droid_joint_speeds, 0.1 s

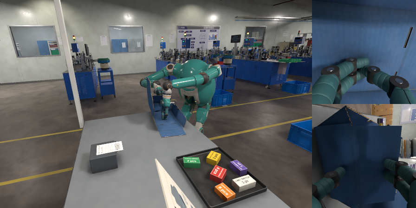R joints 70 57 -46 119 33 -38 39, 578 -19 898, 65 67 -36, 25 26 93, 65, tips 0 -41 146, 12 41 147, -12 41 146. L joints 111 31 -76 42 84 -78 -98, 713 101 817, 18 -1 -98, 67 73 12, 0, tips 0 1 142, 12 0 143, -12 -1 145. Torso joints 381. Base. Camera 1604 712 1304, -75 -58 -33, -60 80 -3

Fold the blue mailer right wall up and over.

[0.39, 0.01, -0.19, -0.10, 0.49, -0.36, -0.13, 0.48, 0.000, 0.000, 0.000, 0.000, 0.000, 0.000, 0.000, 0.000, 0.000, 0.00, 0.00, 0.00, 0.00, 0.00, 0.00, 0.00, 1.00, 0.000, 0.000, 0.000, 0.000, 0.000, 0.000, 0.000, 0.000, 0.000, 0.000, 0.000, 0.000, 0.00]
